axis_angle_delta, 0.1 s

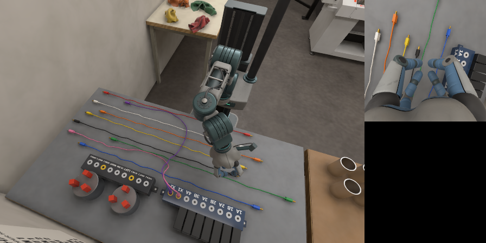R 627 197 113, 1 37 -93, 92 -36 -13, 26, tips 0 -22 157, 22 0 157, 0 23 157, -23 0 157. Base. Camera 929 117 806, -52 -22 -83, -42 91 2

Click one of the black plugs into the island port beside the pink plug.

position: -2.2 2.4 -1.9; rotation: 0.72 0.48 -0.50 19.0; gripper: 2.7; ring: 0.0 0.0 0.0
base: 0.0 0.0 0.0
